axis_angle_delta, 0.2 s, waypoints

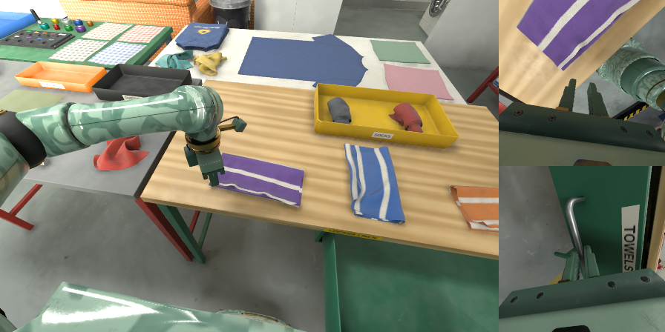R 91 -468 738, 79 -1 -61, 61 0 79, 10. L 418 158 962, 0 0 -100, -86 -50 0, 22. Base. Head 10 52. Camera 127 13 1405, 61 11 -79, 17 -99 0

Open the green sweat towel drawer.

right position: -0.3 0.0 0.0; rotation: 0.69 0.65 -0.31 0.4; gripper: 0.7
base: 0.0 0.0 0.0
